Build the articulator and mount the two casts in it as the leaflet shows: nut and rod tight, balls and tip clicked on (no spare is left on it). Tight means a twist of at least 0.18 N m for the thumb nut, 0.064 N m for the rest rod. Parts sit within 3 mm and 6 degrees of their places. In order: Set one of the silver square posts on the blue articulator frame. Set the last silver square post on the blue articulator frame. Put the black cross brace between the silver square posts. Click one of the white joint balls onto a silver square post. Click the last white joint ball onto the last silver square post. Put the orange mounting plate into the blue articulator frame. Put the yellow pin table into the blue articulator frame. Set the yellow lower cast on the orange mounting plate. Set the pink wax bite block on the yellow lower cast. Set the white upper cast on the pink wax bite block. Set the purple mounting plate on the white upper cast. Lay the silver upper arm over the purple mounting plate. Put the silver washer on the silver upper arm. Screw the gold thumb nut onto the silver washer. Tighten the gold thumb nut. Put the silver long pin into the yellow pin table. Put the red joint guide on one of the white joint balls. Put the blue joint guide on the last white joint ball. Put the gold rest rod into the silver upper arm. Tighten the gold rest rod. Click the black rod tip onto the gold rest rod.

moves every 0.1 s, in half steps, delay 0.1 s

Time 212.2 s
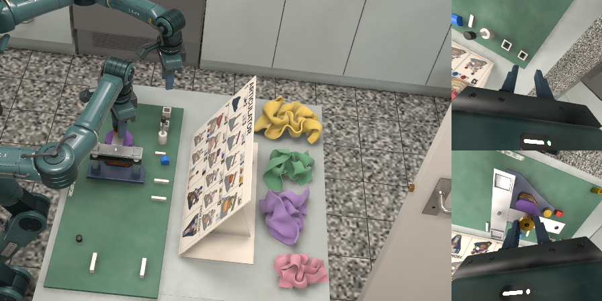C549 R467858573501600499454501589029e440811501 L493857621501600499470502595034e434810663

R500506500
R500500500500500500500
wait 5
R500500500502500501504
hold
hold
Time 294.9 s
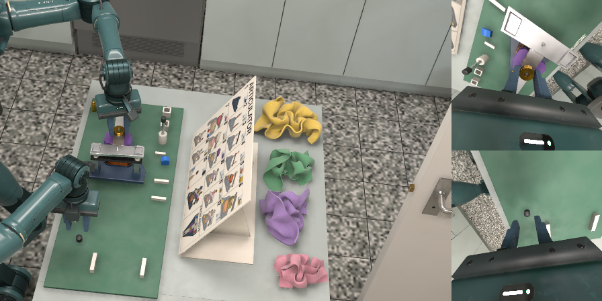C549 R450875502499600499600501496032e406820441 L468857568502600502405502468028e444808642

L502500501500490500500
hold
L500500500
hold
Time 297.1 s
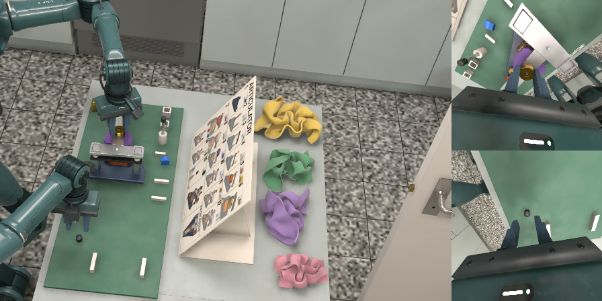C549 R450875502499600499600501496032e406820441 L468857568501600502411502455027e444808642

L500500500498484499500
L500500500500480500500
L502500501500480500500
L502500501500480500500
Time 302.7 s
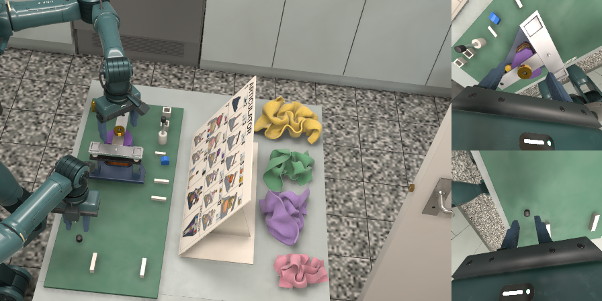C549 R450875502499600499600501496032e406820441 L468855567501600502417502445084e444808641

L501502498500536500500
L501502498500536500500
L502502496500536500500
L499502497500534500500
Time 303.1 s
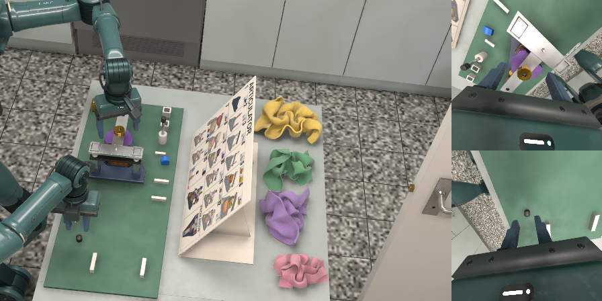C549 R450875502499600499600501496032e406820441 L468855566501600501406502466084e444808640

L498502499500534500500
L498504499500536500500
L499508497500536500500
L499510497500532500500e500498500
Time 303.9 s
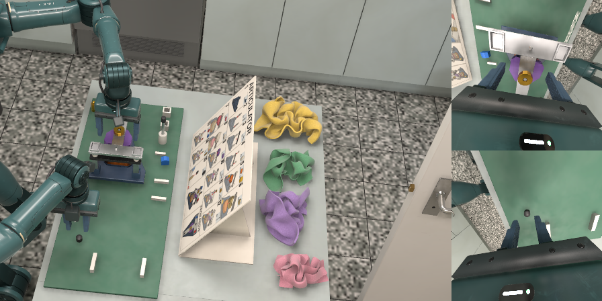C549 R450875502499600499600501496032e406819441 L466859565502600501401501511084e444810640

hold
L500500500500500500500
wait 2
L500502500
L500506500
L500510500
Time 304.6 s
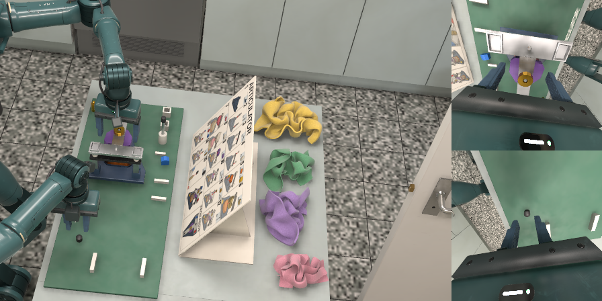C549 R450875502499600499600501496032e406819441 L466859565502600501401502513084e444810640

L500512500500502500500
L500512500
L500510500
L500510500
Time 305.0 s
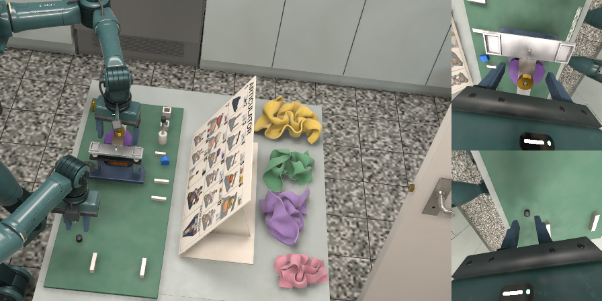C549 R450875502499600499600501496032e406819441 L466862565502600501401502514084e444811640

L500510500
L500508500
L500506500
hold
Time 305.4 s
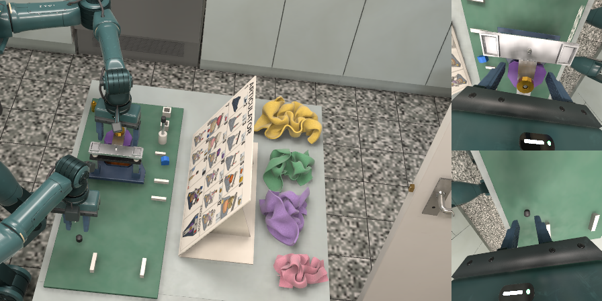C549 R450875502499600499600501496032e406819441 L466863565502600501401502514084e444812640

hold
hold
L500500500500500500460
L500500500500500500460
L500500500500500500460
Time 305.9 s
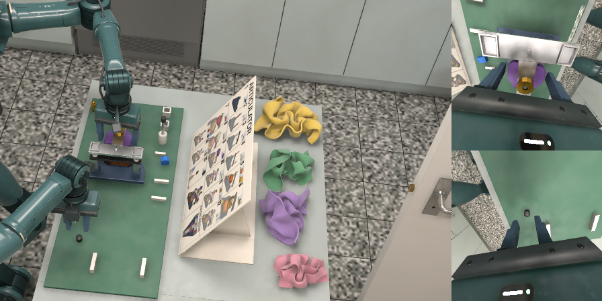C549 R450875502499600499600501496032e406819441 L466864565502600501401502514074e444812640

L500500500500500500460
L500500500500500500490
L500500500500500500490
L500500500500500500490
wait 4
L501500498500498500500
L503500499500496500500
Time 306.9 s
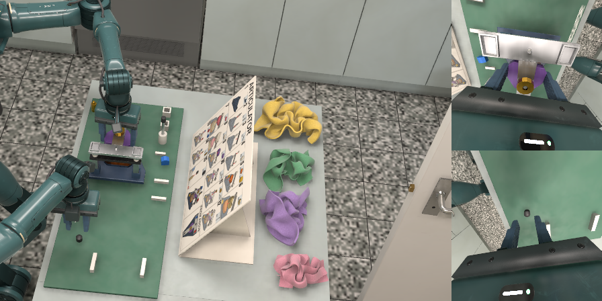C549 R450875502499600499600501496032e406819441 L466864565502600501401502513070e444812640

L503500499500494500500
L501498498500494500500
L501498498500494500500
L501498498498494499500
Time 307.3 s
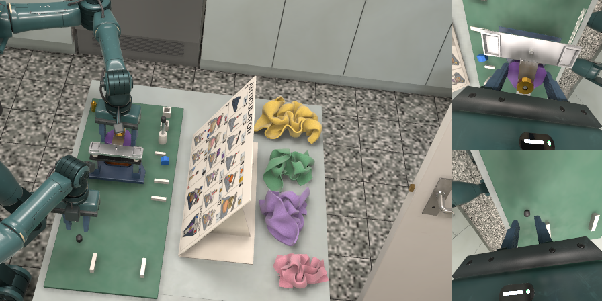C549 R450875502499600499600501496032e406819441 L466864565501600501400501509070e444812640

L502500501499494497500
L502500501501494498500
L502500501500494500500
L500500500500494500500
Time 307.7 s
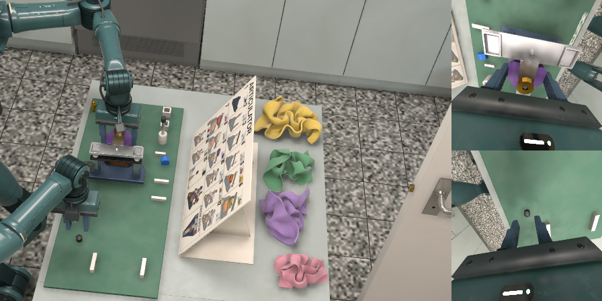C549 R450875502499600499600501496032e406819441 L467864565502600501400502505070e444812640

L500500500500494500500
L500500500500494500500
L500500500500494500500
L502498501500494500500
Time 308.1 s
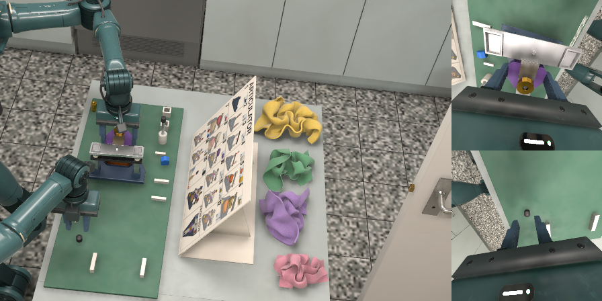C549 R450875502499600499600501496032e406819441 L467864565502600501400502500070e444812640

hold
hold
hold
hold
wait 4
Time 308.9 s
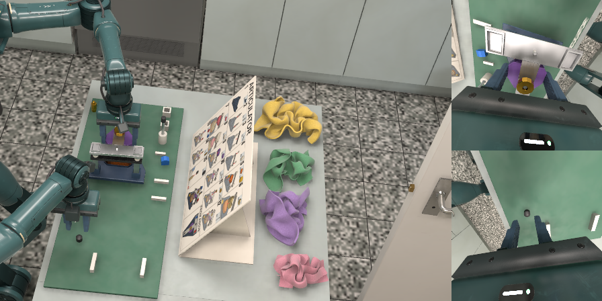C549 R450875502499600499600501496032e406819441 L467864565502600501400502499070e444812640

hold
L500498500501498498514
L500498500501498498511
L500498500500500500500
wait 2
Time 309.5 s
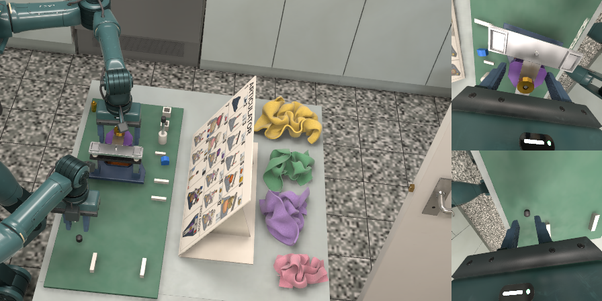C549 R450875502499600499600501496032e406819441 L467863565502600501400502498081e444812640

L500500500
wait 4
L501502498
hold
hold
hold
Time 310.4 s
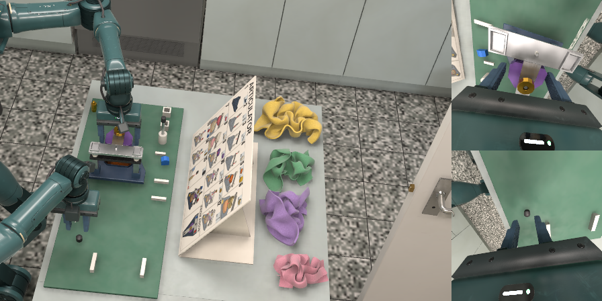C549 R450875502499600499600501496032e406819441 L467864565502600501400502499081e444812640

L497492501
L497484501
L499478502
L501478503500498500460
L500482504500490500460
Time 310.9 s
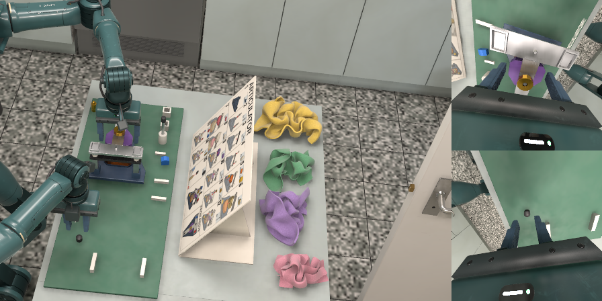C549 R450875502499600499600501496032e406819441 L467860565502600501400502498081e444810640

L500488504500478500460
L499494506500472500465
L501496507500472500500
L501496507500474500500
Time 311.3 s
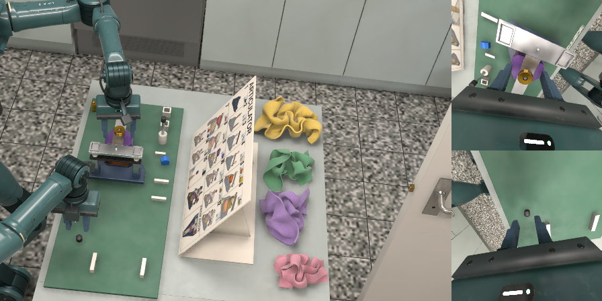C549 R450875502499600499600501496032e406819441 L468858567502600501402502480046e444809641

L499496506500478500500
L498496504500484500500
L498498504500488500500
hold
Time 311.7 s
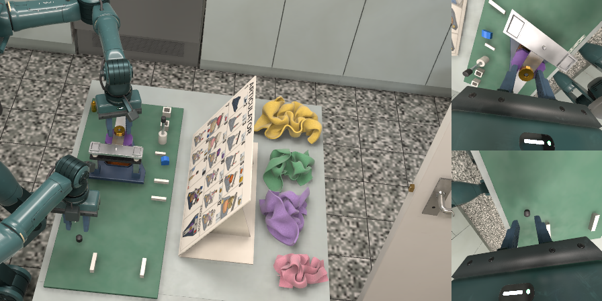C549 R450875502499600499600501496032e406819441 L468857568502600501405502468038e444809642

hold
hold
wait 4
L502500501500506500496
L502500501500512500500
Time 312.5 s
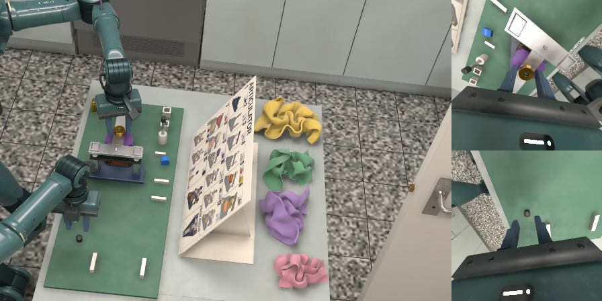C549 R450875502499600499600501496032e406819441 L468857568502600501406502467038e444809642

L502500501500510500500
hold
hold
hold
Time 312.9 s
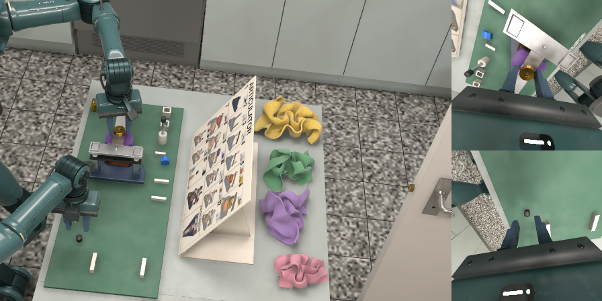C549 R450875502499600499600501496032e406819441 L468857568502600501404502472034e444809642

hold
L500500500500500500466
hold
hold
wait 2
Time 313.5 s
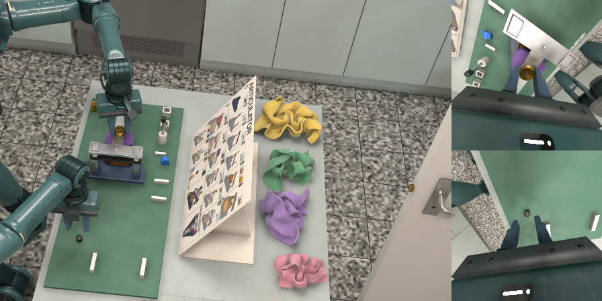C549 R450875502499600499600501496032e406819441 L468857568502600501404502472028e444809642

hold
L500504500
L500510500
L500514500
L500518500
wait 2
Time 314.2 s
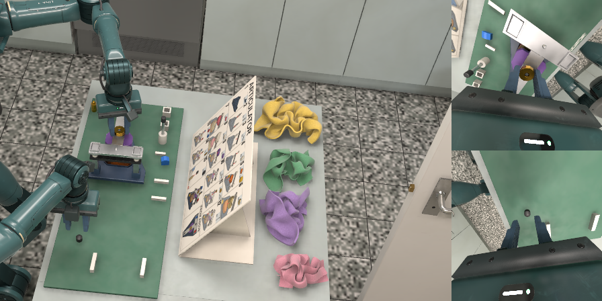C549 R450875502499600499600501496032e406819441 L468857568502600501404502472027e444809643

L499516502
L499518502
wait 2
L500518500502504501500
L500520500502512501500
L499520502502518501500
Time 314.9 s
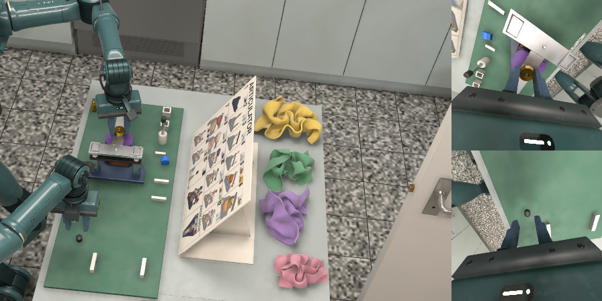C549 R450875502499600499600501496032e406819441 L468857568502600501403503474027e444809642

L499518502501522503500
L499518502501524503500
L499520502502524501500
L499520502502524501500
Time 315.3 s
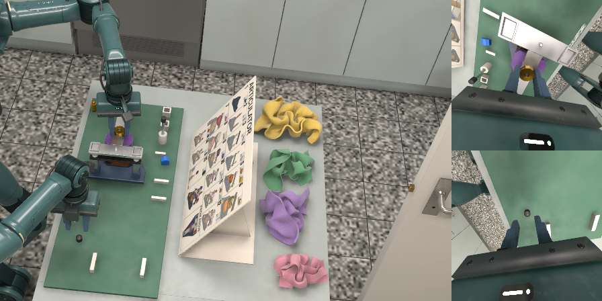C549 R450875502499600499600501496032e406819441 L467858568502600500401502490027e444810643

L499518502502524501500
L499518502502524501500
L499520502502524501500
L499520502502524501500
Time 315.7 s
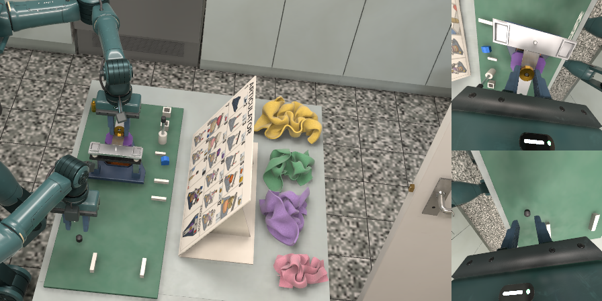C549 R450875502499600499600501496032e406819441 L467858568503600500400503507027e444810643

L499520502502522501500
L499518502502520501500
L499520502502520501500
L499520502502518501500
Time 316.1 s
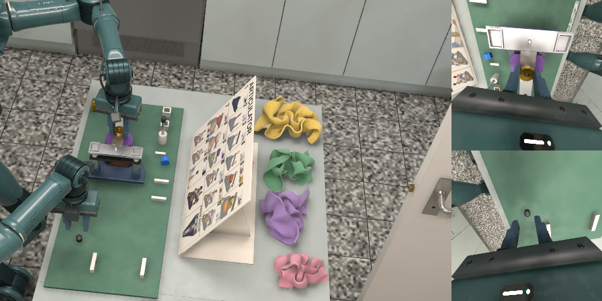C549 R450875502499600499600501496032e406819441 L466858568503600499403503523027e444810643

L499520502502516501500
L499520502502514501500
L499520502502514501500
L499520502502516501500
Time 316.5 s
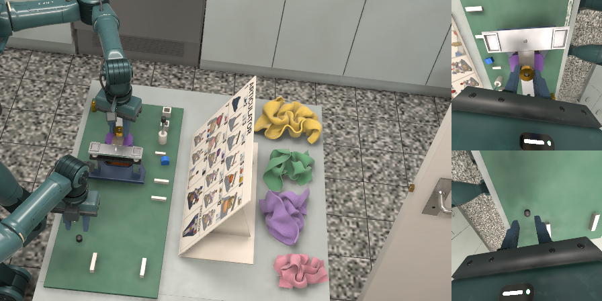C549 R450874502499600499600501496032e406819441 L466858568503600499406503534027e444810643

L499520502502516501500
L499520502502514501500
L499520502502512501500
L499520502502510501500
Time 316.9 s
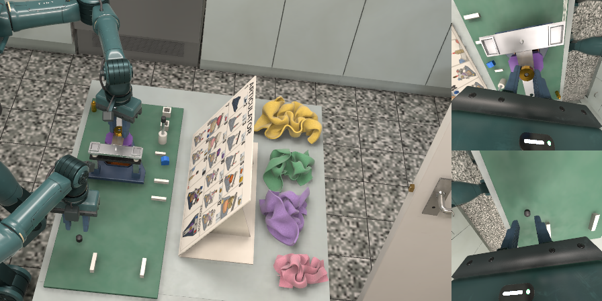C549 R450874502499600499600501496032e406819441 L466858568503600499410503543027e444810643

L499520502502510501500
L499520502502510501500
L499520502502510501500
L499520502502508501500
